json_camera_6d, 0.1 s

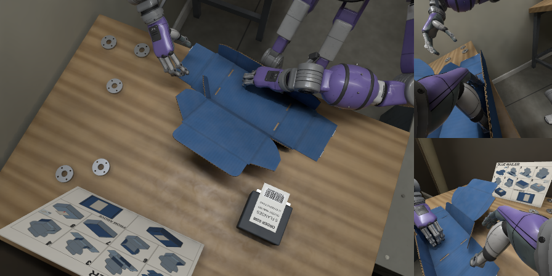R -63 -240 972, 57 28 77, -9 95 -28, 80, tips 15 0 125, 21 94 126, 4 94 126, -12 95 122. L 188 -176 1065, 6 16 98, 93 36 -12, 96, tips 15 12 123, 21 -106 124, 4 -106 125, -13 -107 122. Base. Camera 1792, -1 -29 -96
{"right": {"position": [-0.063, -0.240, 0.972], "rotation": [0.815, -0.097, -0.571, -0.085, 0.955, -0.285], "gripper": 0.080, "thumb": [0.015, 0.000, 0.125], "index": [0.021, 0.094, 0.126], "middle": [0.004, 0.094, 0.126], "ring": [-0.012, 0.095, 0.122]}, "left": {"position": [0.188, -0.176, 1.065], "rotation": [0.371, -0.919, 0.129, 0.926, 0.358, -0.118], "gripper": 0.096, "thumb": [0.015, 0.012, 0.123], "index": [0.021, -0.106, 0.124], "middle": [0.004, -0.106, 0.125], "ring": [-0.013, -0.107, 0.122]}, "base": [0.000, 0.000, 0.000]}

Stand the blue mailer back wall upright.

{"right": {"position": [-0.063, -0.240, 0.972], "rotation": [0.815, -0.097, -0.571, -0.085, 0.955, -0.285], "gripper": 0.080, "thumb": [0.015, -0.001, 0.125], "index": [0.021, 0.094, 0.126], "middle": [0.004, 0.094, 0.126], "ring": [-0.012, 0.096, 0.122]}, "left": {"position": [0.188, -0.176, 1.065], "rotation": [0.371, -0.920, 0.129, 0.927, 0.357, -0.118], "gripper": 0.096, "thumb": [0.015, 0.012, 0.123], "index": [0.021, -0.106, 0.124], "middle": [0.004, -0.107, 0.125], "ring": [-0.012, -0.107, 0.122]}, "base": [-0.003, -0.001, 0.004]}
